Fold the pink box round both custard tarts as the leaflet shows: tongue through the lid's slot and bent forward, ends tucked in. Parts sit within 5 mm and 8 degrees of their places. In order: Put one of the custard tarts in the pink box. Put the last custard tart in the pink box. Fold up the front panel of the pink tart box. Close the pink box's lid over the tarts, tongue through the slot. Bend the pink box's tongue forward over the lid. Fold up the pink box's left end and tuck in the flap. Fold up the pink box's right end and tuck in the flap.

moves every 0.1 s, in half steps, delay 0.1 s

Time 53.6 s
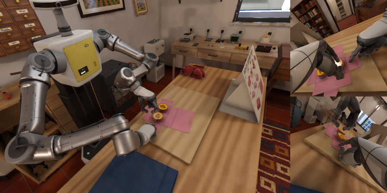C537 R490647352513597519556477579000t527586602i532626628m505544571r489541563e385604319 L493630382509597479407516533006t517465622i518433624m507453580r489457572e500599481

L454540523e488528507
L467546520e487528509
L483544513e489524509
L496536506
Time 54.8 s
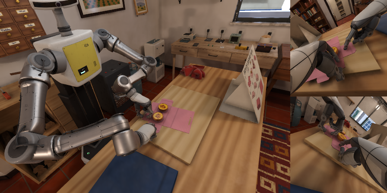C537 R490647352513597519556477579000t527586602i532626628m505544571r489541563e385604320 L486643385508597479407515533010t516469623i518433624m507453580r489457572e497607484

Lt501495499
Lt501494499
Lt501493499
L506502500
L508502499t502492498
L508498499
L508494499t502491498
Ri497464509 L510490499t502490497
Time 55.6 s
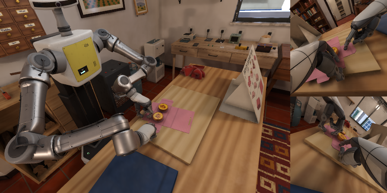C537 R490647352513597519556477579000t527586602i531626628m505544571r489541563e385604320 L487643385508597479407515533010t516469623i518433624m507453580r489457572e497607484

L510486499t502489497
L510484499t502488496
L512484499t503487496e508486499
L510490499t503487495e508488499
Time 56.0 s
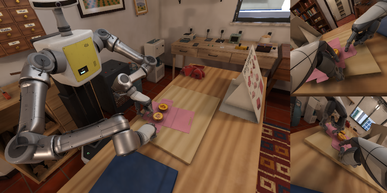C537 R490647352513597519557477579000t527586602i532626628m505544571r489541563e385604320 L487640385508597479407515533010t516469623i518433624m507453580r489457572e497606484

Lt503486495
hold
L510500499t503486496
hold
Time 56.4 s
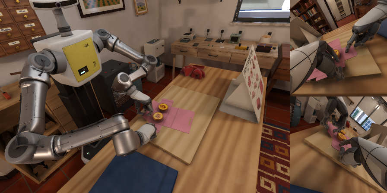C537 R490647352513597519557477579000t527586602i532626628m505544571r489541563e385604319 L487639385508597479407515533008t517467622i518433624m507453580r489457572e498605483

hold
Lt503486497
hold
hold
L514500497
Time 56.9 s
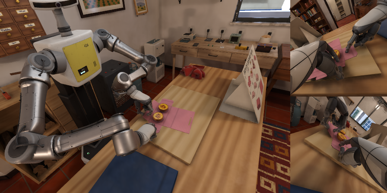C537 R490647352513597519557477579000t527586602i532626628m505544571r489541563e385604320 L487638385508597479407515533007t517466622i518433624m507453580r489457572e498605483

L518496495500500500500
L525492492
L527490490
L531494488
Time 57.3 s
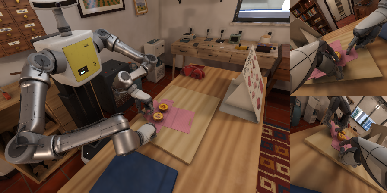C537 R490647352513597519557477579000t527586602i532626628m505544571r489541563e385604320 L489636384508597479407515533005t517464621i518433624m507453580r489457572e499603483

L531500488500500500500t502491499
L529500490t500499502
L527498492t499504504
L527500492t499507504
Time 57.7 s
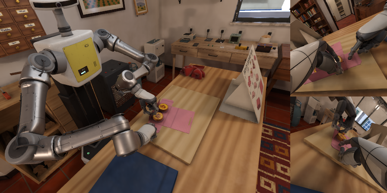C537 R490647352513597519557477579000t527586602i533626628m505544571r489541563e385604319 L494635382508597479407515533000t520452618i518433624m507453580r489457572e500601483

L525502490t498509504e504488498
L514488493t498510503
L500468500t498510503
L494470504t499507501
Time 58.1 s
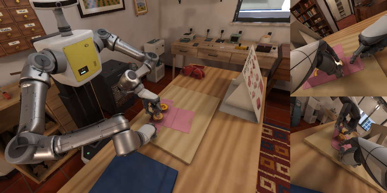C537 R490647352513597519557477579000t527586602i533626628m505544571r489541563e385604319 L498633380508597479407515533003t518462623i518433624m507453580r489457572e501599482

Ri495464509 Lt500503500
Lt500500499
hold
hold
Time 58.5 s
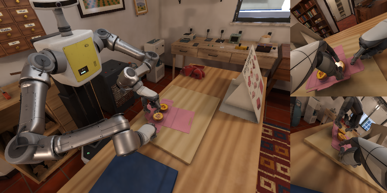C537 R490647352513597519557477579000t527586602i532626628m505544571r489541563e385604319 L497630381508597479407515533007t517467623i518433624m507453580r489457572e501598482

L518494493504502504500
L537488484506504506500
L562486474507504509500e512464493
L576490467507506509500e511460487
